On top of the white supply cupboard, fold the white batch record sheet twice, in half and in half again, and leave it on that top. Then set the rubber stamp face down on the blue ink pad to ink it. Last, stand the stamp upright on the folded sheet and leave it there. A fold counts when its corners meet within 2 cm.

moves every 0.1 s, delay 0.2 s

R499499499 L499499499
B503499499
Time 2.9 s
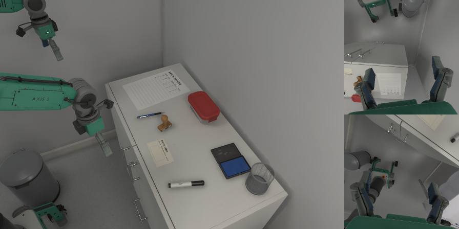C547 R442671378498600500565502424116e385576325 L375650474500600499434500575116e307583427

B512498496
B525496493
L503500501 B536494490
B546492487
B553490484
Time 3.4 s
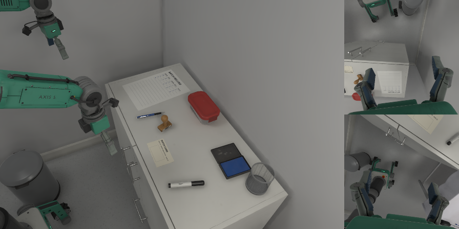C547 R448671380498600500564501423116e390576327 L383650477500600499435501576116e313583430

B559489482
B562489482
B563489482
B560489482
B555490483
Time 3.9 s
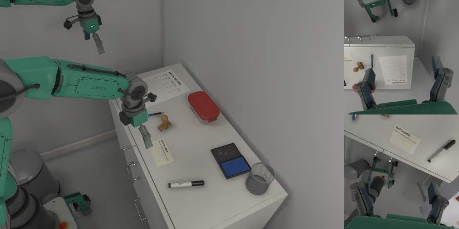C547 R478671388497600500559502419116e415576338 L420650489500600499440500580116e344583445

R498497498 B549492486
B540493489
B529495491
B517497494
hold
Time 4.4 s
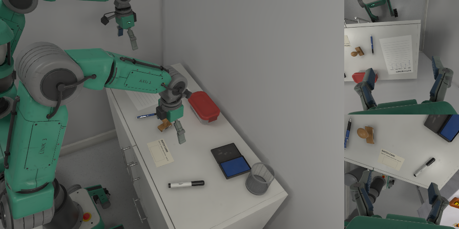C547 R504671393497600500555502416116e439576346 L452650497499600499445500583116e375583458

hold
hold
hold
hold
hold
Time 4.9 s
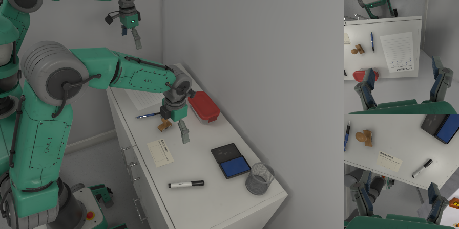C547 R506671392498600500554502416116e443576347 L454650497500600500445500584116e380583460

hold
hold
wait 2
R499499499 L499499499
Re505499503 Le504499502
Re506495505 Le504495503
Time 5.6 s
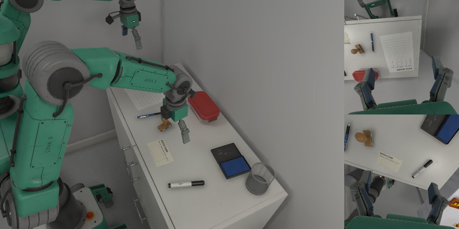C547 R506671393497600500554502416116e443576348 L454650497500600499445500584116e380583460

Re508492506 L499499500e505491503
R499500500e509491506 Le506490503
Re510490507 Le506488503
Re510489508 Le506487504
Re510488508 L499499499e506486504
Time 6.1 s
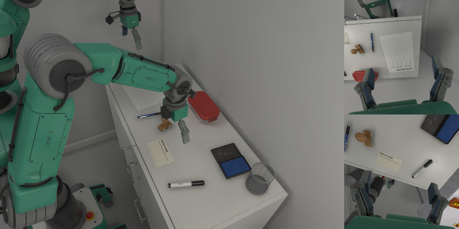C547 R506671393497600500554502416116e445572349 L454650497499600499445500584116e381578460

Re510489507 Le507487504
R499498499e510490507 Le507488504
Re509492506 L499498499e506490503
Re507494506 Le505493503
Re506496504 Le505496503
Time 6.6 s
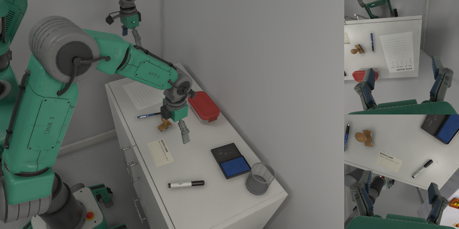C547 R506671393497600500554502416116e449565352 L454650497499600499445500584116e383570461

hold
hold
hold
R499497500
hold
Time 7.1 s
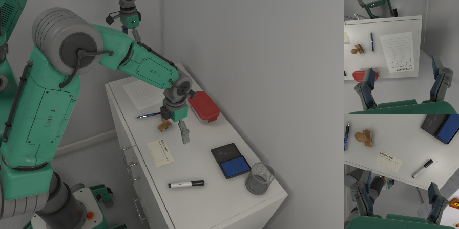C547 R506672393497600500554502416116e451562353 L454650497499600499445500584116e384566462

hold
L504510503500508500500
L510521506500515500500
L513527507500517500500
L512526507500518500500
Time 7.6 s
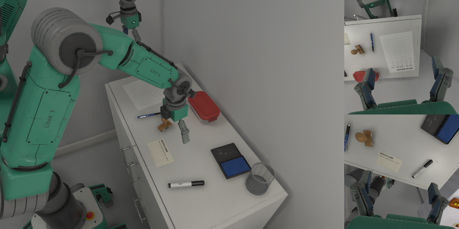C547 R506671392498600500554502416116e450562353 L455652497500600500450500586116e385568463

L510524507500518499500
L509524507500518499500
L509524506500518499500
L509524506500517499500
L508524505501517500500
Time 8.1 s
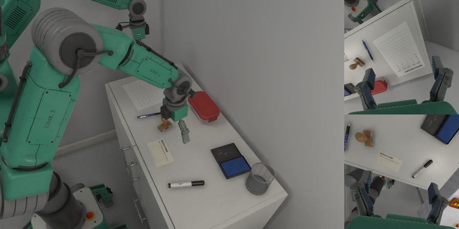C547 R506671393498600500554502416116e450562353 L462667502499600499482501598116e391578472

L508524504501518500500
L508523504500518499500
L507521504500517499500
L506521504500517499500
L506521503500518500500
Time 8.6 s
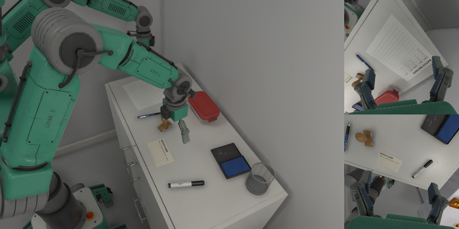C547 R506671393497600500554502416116e450562353 L467681506499600499516501599116e397590478

L504521502500518500500
L503521501501517499500
L502520501501517499500
L502518501500518499500
L501519501500518500500
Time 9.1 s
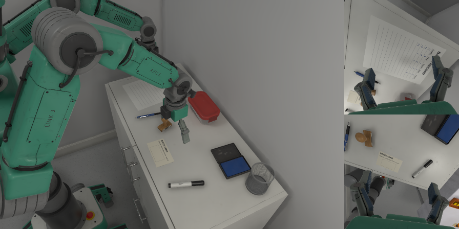C547 R506671393497600500554502416116e450562353 L471694509499600500548501588116e400600482

L500520500500517500500
L500519499500515499500
L498518499500513499500
L498517499500512500500
L498516499500512500500
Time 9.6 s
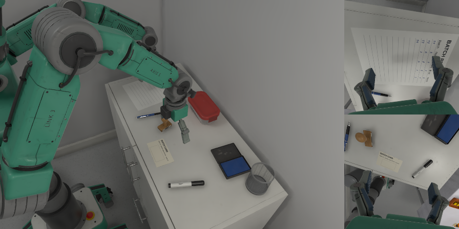C547 R506671393497600500554502416116e450562353 L472705510499600500574501567116e402609486

L498516499500512500500
L499515500501511499500
L499509499
L499501499500502500500
hold
